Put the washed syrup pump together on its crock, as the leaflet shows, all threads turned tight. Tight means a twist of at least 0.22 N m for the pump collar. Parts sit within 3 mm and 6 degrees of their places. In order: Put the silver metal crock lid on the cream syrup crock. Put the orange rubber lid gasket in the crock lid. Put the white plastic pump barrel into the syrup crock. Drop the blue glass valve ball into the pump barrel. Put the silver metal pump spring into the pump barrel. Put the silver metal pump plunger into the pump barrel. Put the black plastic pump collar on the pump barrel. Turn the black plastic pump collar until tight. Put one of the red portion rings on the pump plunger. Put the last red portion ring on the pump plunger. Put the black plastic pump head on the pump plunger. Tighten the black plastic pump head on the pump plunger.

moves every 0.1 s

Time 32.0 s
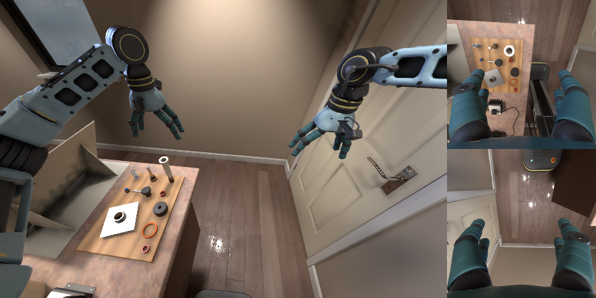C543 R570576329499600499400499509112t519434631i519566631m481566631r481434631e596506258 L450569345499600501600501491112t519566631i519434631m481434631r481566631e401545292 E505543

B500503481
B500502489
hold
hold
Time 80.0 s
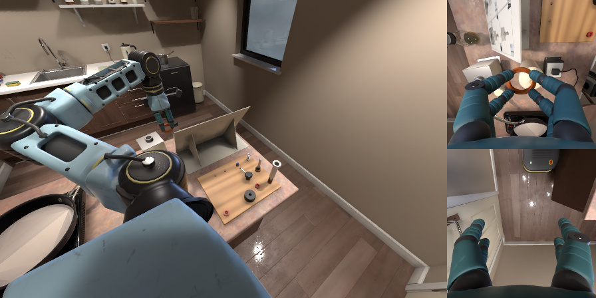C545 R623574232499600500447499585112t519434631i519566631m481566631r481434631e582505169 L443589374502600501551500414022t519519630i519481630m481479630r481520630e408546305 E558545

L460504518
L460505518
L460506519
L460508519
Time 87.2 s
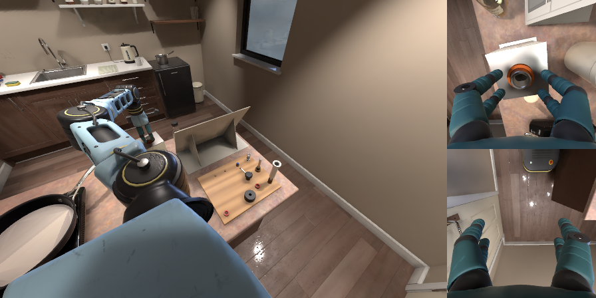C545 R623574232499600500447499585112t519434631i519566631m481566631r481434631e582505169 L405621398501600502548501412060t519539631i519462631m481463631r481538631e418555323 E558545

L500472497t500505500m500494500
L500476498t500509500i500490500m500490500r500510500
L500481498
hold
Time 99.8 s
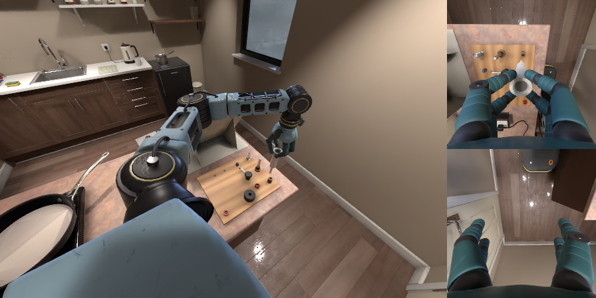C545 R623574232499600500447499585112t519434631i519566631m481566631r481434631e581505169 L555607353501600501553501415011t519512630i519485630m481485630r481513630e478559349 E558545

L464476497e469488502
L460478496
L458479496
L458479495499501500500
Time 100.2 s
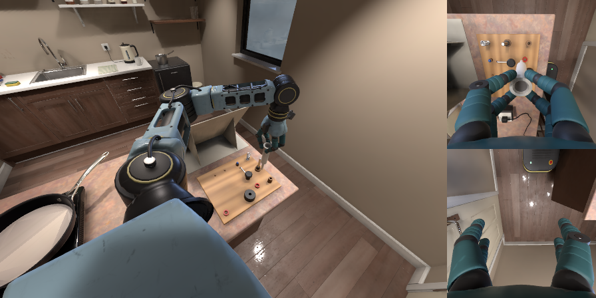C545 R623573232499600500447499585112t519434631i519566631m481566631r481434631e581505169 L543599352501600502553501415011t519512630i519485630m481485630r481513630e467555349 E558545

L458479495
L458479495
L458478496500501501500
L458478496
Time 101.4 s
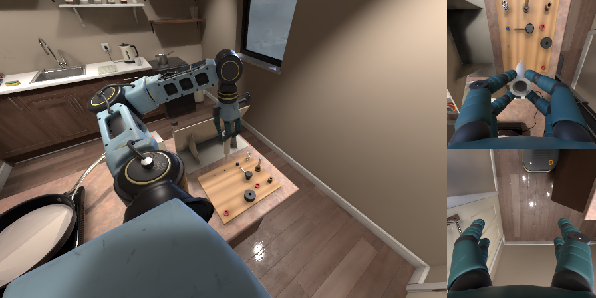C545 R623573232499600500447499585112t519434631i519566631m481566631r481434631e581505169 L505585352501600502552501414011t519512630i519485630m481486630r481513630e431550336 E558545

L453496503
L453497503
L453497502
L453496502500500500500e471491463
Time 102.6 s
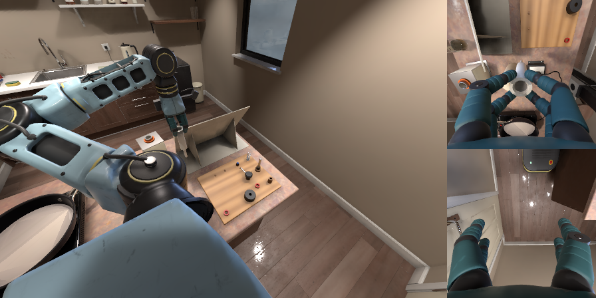C545 R623574232499600500447499585112t519434631i519566631m481566631r481434631e582505169 L460582357501600501550500413011t519512630i519485630m481486630r481513630e408543303 E558545

L455497506
L456497510
L457498514500501501500
L460499519
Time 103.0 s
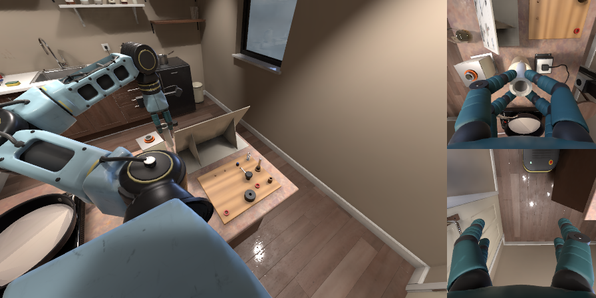C545 R623574233499600500447499585112t519434631i519566631m481566631r481434631e582505169 L446582361501600501550500413011t519512630i519485630m481486630r481513630e406543297 E558545

L462501524t499493498i501513495
L464501526500501501500
L465500527
L465499528
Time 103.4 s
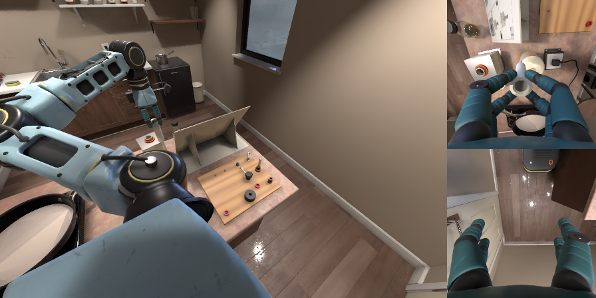C545 R623574232499600500447499585112t519434631i519566631m481566631r481434631e582505169 L435582370501600500549500413011t519513631i519486630m481486630r481513630e407543299 E558545

L465499529
L465499530
L466500531
L467500531
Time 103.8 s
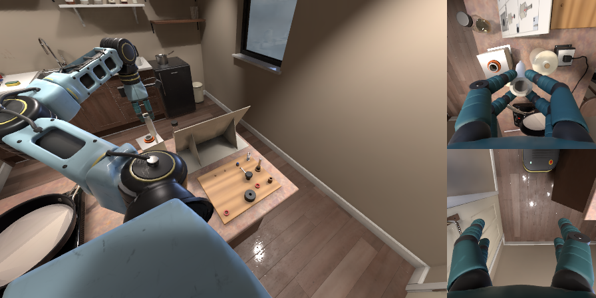C545 R623574232499600500447499585112t519434631i519566631m481566631r481434631e582505169 L424582380501600500549499413011t519513631i519486630m481486630r481513630e409542305 E558545

L468500529
L468500529
L467500528
L468502528
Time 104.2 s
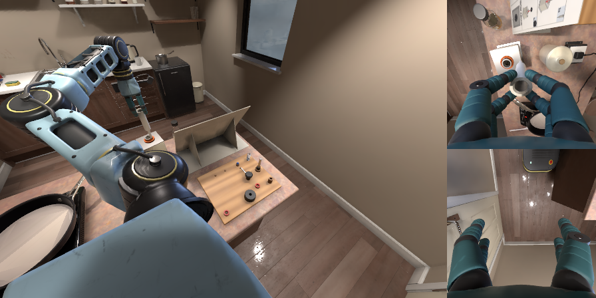C545 R623574232499600500447499585112t519434631i519566631m481566631r481434631e582505169 L414582390501600500549499413011t519513631i519486630m481486630r481513630e413541313 E558545

L469503527
L474506523
L480508518
L487510511
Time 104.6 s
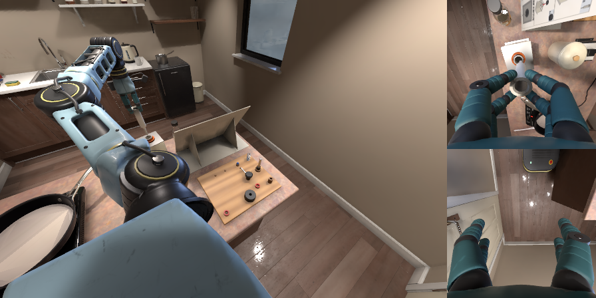C545 R623574232499600500447499585112t519434631i519566631m481566631r481434631e582505169 L406584397501600500549499413011t519513631i519486630m481486630r481513630e419542322 E558545

L493511505
L497508501
L499504500501501500500
L500501499
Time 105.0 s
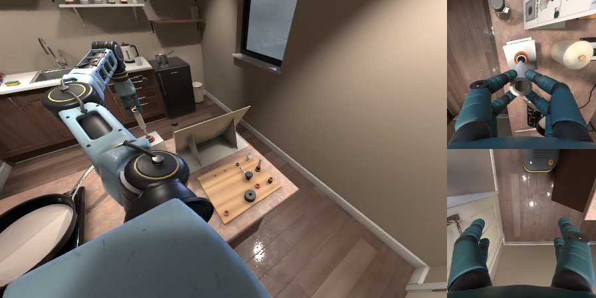C545 R623574232499600500447499585112t519434631i519566631m481566631r481434631e582505169 L404587398501600501548500413011t519513631i519486630m481486630r481513630e420543324 E558545

hold
hold
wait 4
L500499497
hold
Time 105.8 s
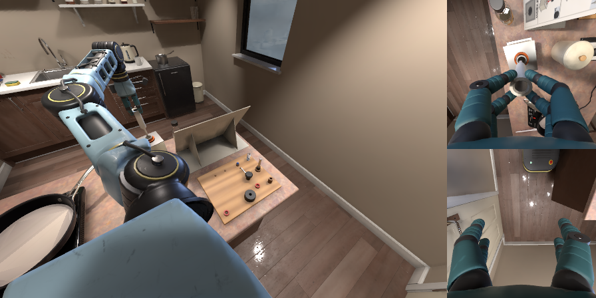C545 R623574232499600500447499585112t519434631i519566631m481566631r481434631e582505169 L405587398501600501548500412011t519513631i519486630m481486630r481513630e420543324 E558545

Lt500492497i501512495m501513496
hold
hold
L500503497
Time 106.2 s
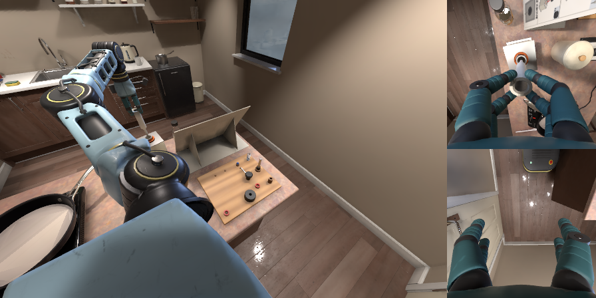C545 R623574232499600500447499585112t519434631i519566631m481566631r481434631e582505169 L405587398501600501548500412010t519512631i519486630m481486631r481513630e420543324 E558545

L501507497
L500514497
L500520498
L500524498
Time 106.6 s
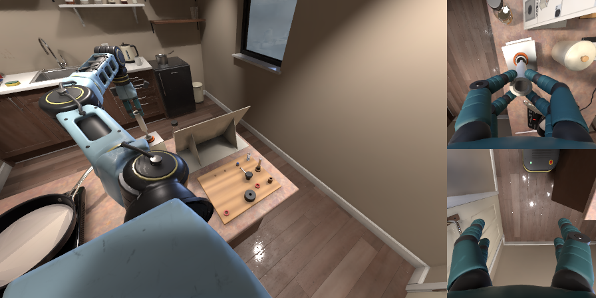C545 R623574232499600500447499585112t519434631i519566631m481566631r481434631e582505169 L405591398501600501548501412010t519512631i519486630m481486631r481513630e419544323 E558545

L500524498
L500520498t499492497i501512495m501513495r501488496
L499516498
Li501512495m501513495r501488496
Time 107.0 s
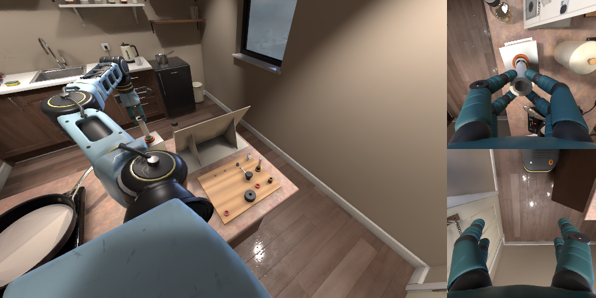C545 R623574232499600500447499585112t519434631i519566631m481566631r481434631e582505169 L405598398501600501548500412010t519512631i519486630m481486631r481513631e418546322 E558545

Li501512495m501513495r501488495
L500501498i501512495m501513495r501488495
Li501512495m501513495r501488495
Li501512495m501513495r501488495
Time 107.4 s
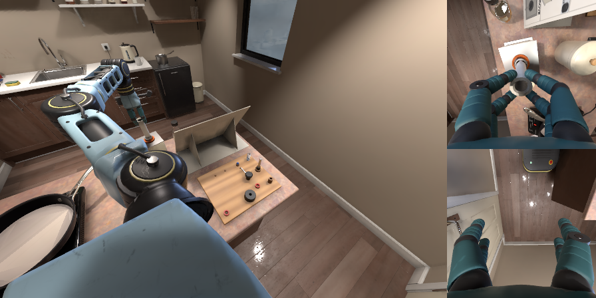C545 R623574232499600500447499585112t519434631i519566631m481566631r481434631e582505169 L405600398501600501548500412010t519512631i519486630m481486631r481513631e418547322 E558545

Li501512495m501513495r501488495
Li501512495m501513495r501488495
L500501499i501512495m501513495r501488495
L501503499i501512495m501513495r501488495
L501505500i501512495m501513495r501488495
L500506499i501512495m501513495r501488495
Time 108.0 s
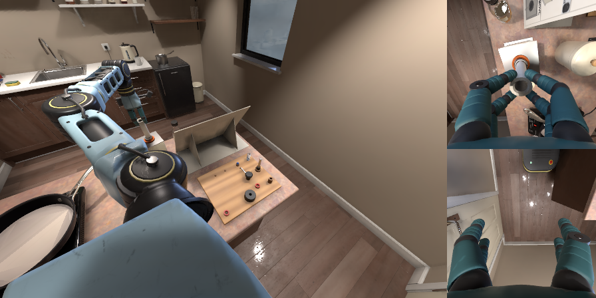C545 R623574232499600500447499585112t519434631i519566631m481566631r481434631e582505169 L405601398501600501548501412010t519512631i519486630m481486631r481513631e418547322 E558545

L500506499i501512495m501513494r501488494
L500507498i501512495m501513494r501488494
L500506498i501512495m501513495r501488495
L500506498i501512495m501512495r501488495
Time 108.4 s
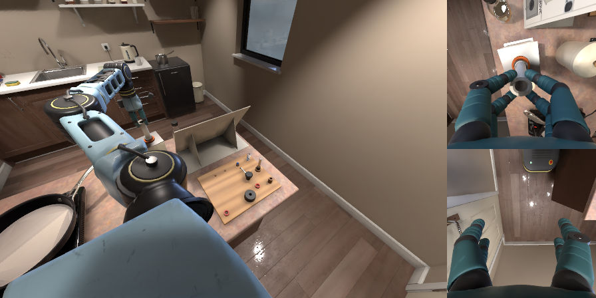C545 R623574232499600500447499585112t519434631i519566631m481566631r481434631e582505169 L405603398501600501548500412010t519512631i519486630m481486631r481513630e418548322 E558545

L500507498i501512495m501512495r501488495
L500507499i502512495m502512495r502488495
L500507499i502512495m502512495r502488495
L499507499i502512495m502512495r502488495
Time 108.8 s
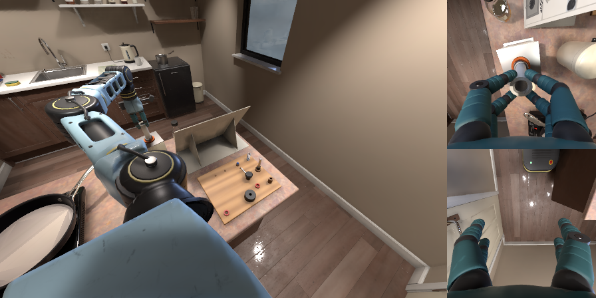C545 R624574232499600500447499585112t519434631i519566631m481566631r481434631e582505169 L405606398501600501548500412010t519512631i519486630m481486631r481513630e418549323 E558545

L500507498i502512495m502512495r502488495
L500506498i502512495m502512495r502488495
L500506498i502512495m502512495r502488495
L500506499i502512495m502512495r502488495
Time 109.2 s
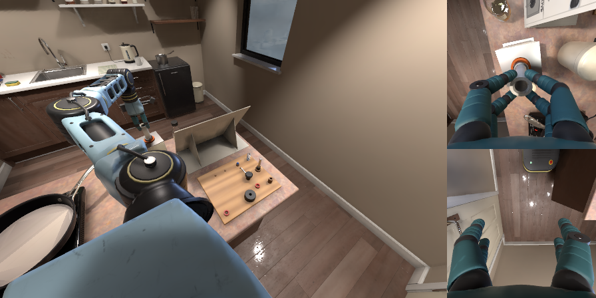C545 R624574232499600500447499585112t519434631i519566631m481566631r481434631e582505169 L405608398501600501548500412010t519512631i519486630m481486631r481513630e418549322 E558545

L500507499i502512495m502512495r502488495
L500507499i502512495m502512495r502488495
L500507498i502512495m502512495r502488495
L500506498i502512495m502512495r502488495
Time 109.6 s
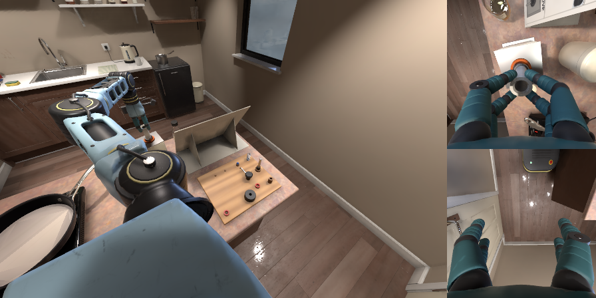C545 R624574232499600500447499585112t519434631i519566631m481566631r481434631e582505169 L405610398501600501548500412010t519512631i519486630m481486631r481513630e418550323 E558545

L500507498i502512495m502512495r502488495
L500507498i502512495m502512495r502488495
L500507498i502512495m502512495r502488495
L499507498i502512495m502512495r502488495
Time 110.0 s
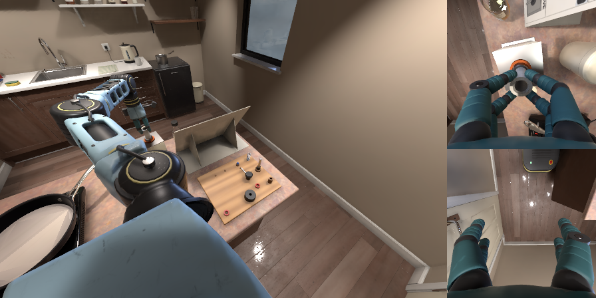C545 R624574232499600500447499585112t519434631i519566631m481566631r481434631e582505169 L405613398501600501548500412010t519512631i519486630m481486631r481513630e418551323 E558545

L499507498i502512495m502512495r502488495
L500507499i502512495m502512495r502488495
L500507499i502512495m502512495r502488495
L500507498t498492497i502512495m502512495r502488495
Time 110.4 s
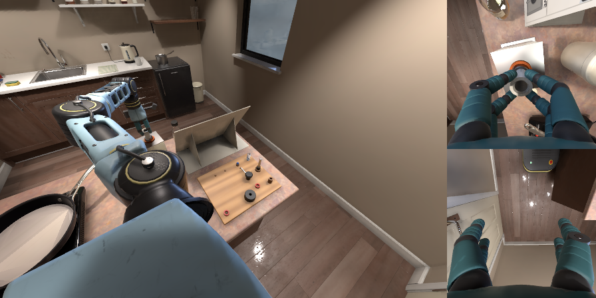C545 R624574232499600500447499585112t519434631i519566631m481566631r481434631e582505169 L405616398501600501548500412010t519512631i519486630m481486631r481513630e418552323 E558545

L500506498i502512495m502512495r502488495
L500506498i502512495m502512495r502488495
L500506498i502512495m502513494r502488495
L500507499i502512495m502513494r502488495
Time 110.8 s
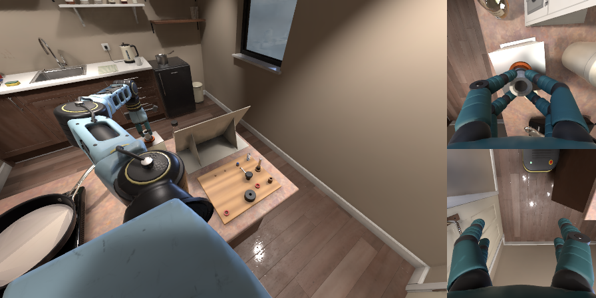C545 R624574232499600500447499585112t519434631i519566631m481566631r481434631e582505169 L405618398501600501548500412011t518512631i519486630m481486631r481513630e418552323 E558545

L500506499i502512495m502513494r502488495
L500506498i502512495m502513495r502488495
L500506498i502512495m502513495r502488495
L500506498i502512495m502513495r502488495
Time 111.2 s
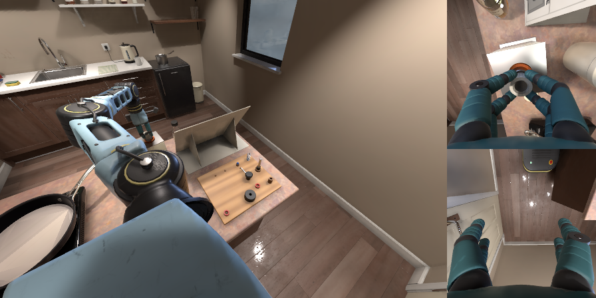C545 R624574232499600500447499585112t519434631i519566631m481566631r481434631e582505169 L405621398501600501548500412010t518512631i519486630m481486630r481513630e419553323 E558545

L500507498i502512495m502513495r502488495
L500507498i502512495m502513495r502488495
L500507499i502512495m502513495r502488495
L500507499i502512495m502513495r502488495
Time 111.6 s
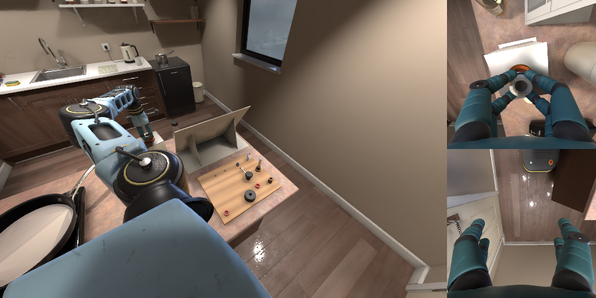C545 R624574232499600500447499585112t519434631i519566631m481566631r481434631e582505169 L405623398501600501548500412010t518512631i519486630m481486630r481513630e419554324 E558545

L500505499i502512496m502513495r502489496
L500504499i502512496m502513495r502489496
Li502512496m502513495r502489496
Li502512495m502513495r502489496
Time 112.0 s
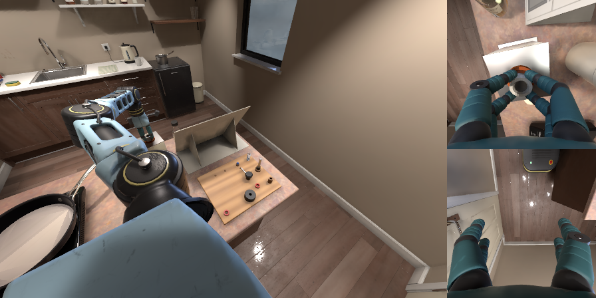C545 R624574232499600500447499585112t519434631i519566631m481566631r481434631e582505169 L405624399501600501548501412010t518512631i519486630m481486630r481513630e419554325 E558545

L500499499i502512495m502513495r502489496
Li502512495m502513495r502489496
Lt500492497i502512495m502513495r502489496
Li502511495m502513495r502489495
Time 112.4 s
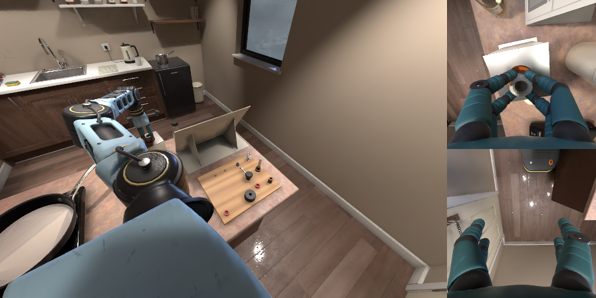C545 R623574233499600500447499585112t519434631i519566631m481566631r481434631e582505169 L405624399501600501548501412010t518512631i519486630m481486630r481513630e419554325 E558545

Li502511495m502513495r502489495
Li502511495m502513495r502489495
L500500498t499495498i501508497m501509497r501492497
Lt500498499i500502499m500503499r500498499
Lt500501500i500499500m500499500r500501500
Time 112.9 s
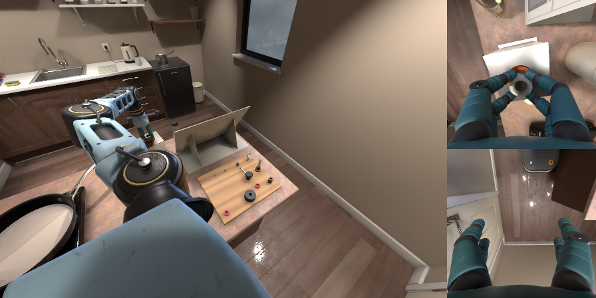C545 R624574232499600500447499585112t519434631i519566631m481566631r481434631e582505169 L405624398501600501548501412011t519512631i519485630m481486631r481513630e419554324 E558545

Lt500504500i500497500m500496500r500504500
Lt500507500i500495500m500494500r500505500
Lt500512500i500489500m500489500r500511500
Li500489500m500489500
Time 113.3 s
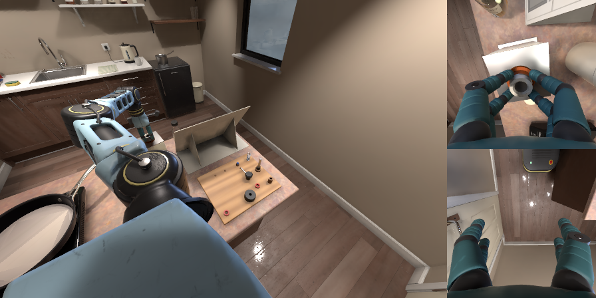C545 R623574232499600500447499585112t519434631i519566631m481566631r481434631e582505169 L405625398501600501548500412027t519521631i519478630m481478631r481520630e419554324 E558545

Lt500505501i500495501m500495501r500506501
Lt500507501i500494501m500494501r500508501
Lt500505500m500496500
Lm500496500r500505500
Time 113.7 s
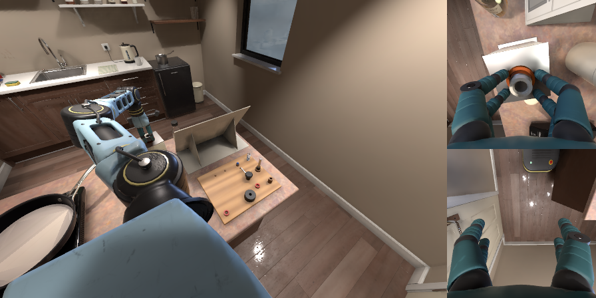C545 R623574232499600500447499585112t519434631i519566631m481566631r481434631e582505169 L405624398501600501548500412041t519529631i519471631m481472631r481528631e419554324 E558545

hold
L500498499t500503500i500497500m500496500r500503500
L500496499i500497500m500497500r500503500
L500491498t500507500i500493500m500493500r500507500
L500484497
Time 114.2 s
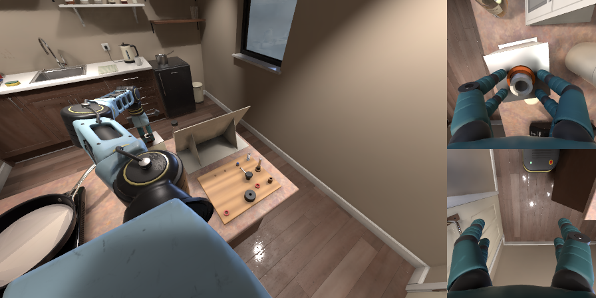C545 R623574232499600500447499585112t519434631i519566631m481566631r481434631e582505169 L405624398501600501548500412048t519533631i519468631m481468631r481532631e419554324 E558545

L499477497t500506500i500493500m500494500r500506500
L499474498t500508500i500492500m500492500r500508500
L499474498i500493500
L500477499t500510500i500489500m500489500r500511500
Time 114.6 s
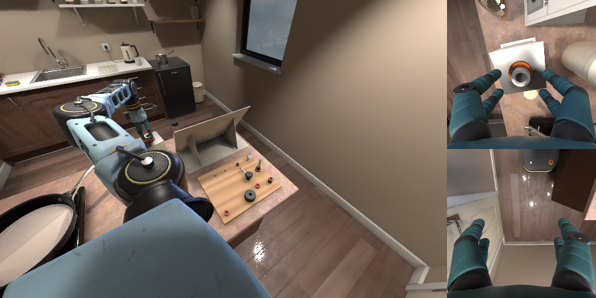C545 R623574232499600500447499585112t519434631i519566631m481566631r481434631e582505169 L405617398501600501548501412063t519540631i519461631m481461631r481539631e418552323 E558545

L500482498
Li500494500
L500494498
hold
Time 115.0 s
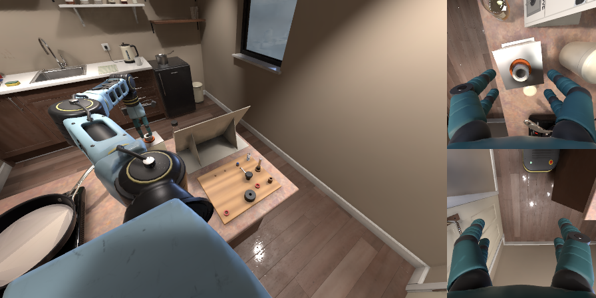C545 R623574232499600500447499585112t519434631i519566631m481566631r481434631e582505169 L405612398501600501548500412080t519548631i519452631m481452631r481548631e418550322 E558545

hold
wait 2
Lt500503500i500496500m500497500r500503500
Lt500509501i500491501m500491501r500509501
Lt500513500i500485500m500485500r500515500
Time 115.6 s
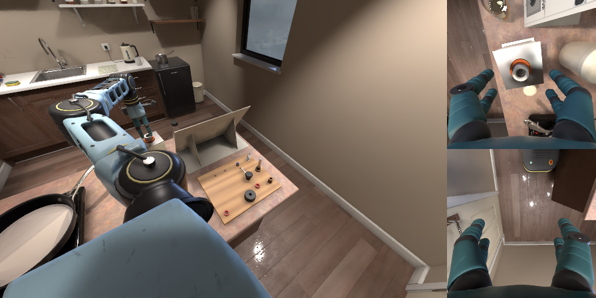C545 R623574232499600500447499585112t519434631i519566631m481566631r481434631e582505169 L405612398501600501548500412087t519552631i519449632m481449632r481551631e418550322 E558545

Lt500513500i500485500m500485500r500515500
Lt500510499i500490499m500490499r500510499
hold
hold
hold
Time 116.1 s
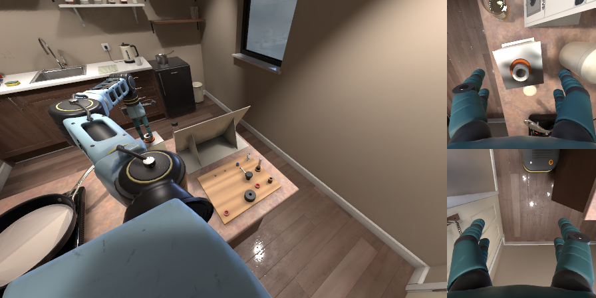C545 R623574232499600500447499585112t519434631i519566631m481566631r481434631e582505169 L405612398501600501548500412112t519566631i519434631m481435631r481565631e418550322 E558545

L504494495t500498501i500502501m500502501r500498501
L510487491500502500500t500494502i500507502m500507502r500492502
L518477484500503500500t500495500i500505500m500505500r500495500
L524469479500505500500t500491499i500509499m500508499
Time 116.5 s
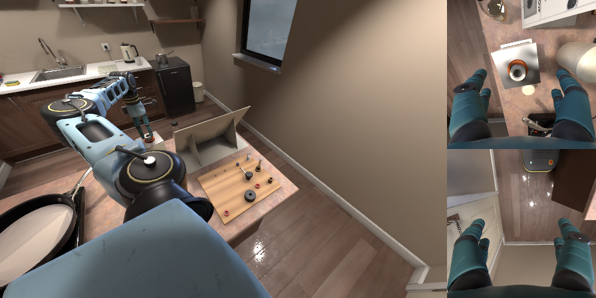C545 R623574232499600500447499585112t519434631i519566631m481566631r481434631e582505169 L408609396501600501546501411107t519562632i519439632m481439632r481561632e416549319 E558545

L530466475500506500500t500498499i500502499m500502499r500498499
L533466473500507500500t500496499i500503499m500503499r500496499
L536469473500507500500t500495500i500504500m500504500
L539473473499508499500r500491500
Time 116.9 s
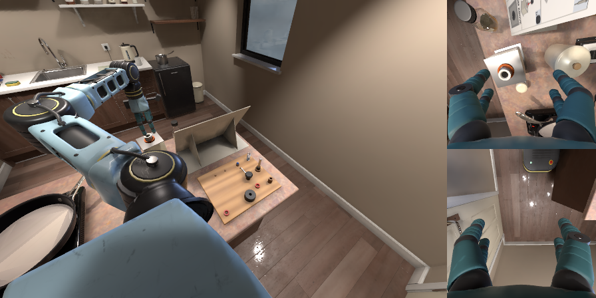C545 R624574232499600500447499585112t519434631i519566631m481566631r481434631e582505169 L416600390500600502541502409099t519557631i519443631m481443631r481558631e411545311 E558545

L542478473499509499500t500494500i500504500m500505500r500495500
L544482472499510499500t500495500i500510500m500510500r500495500
L546485472499511499500t500495500i500504500m500504500r500495500
L548488472499511499500t500495500i500509500m500509500r500495500
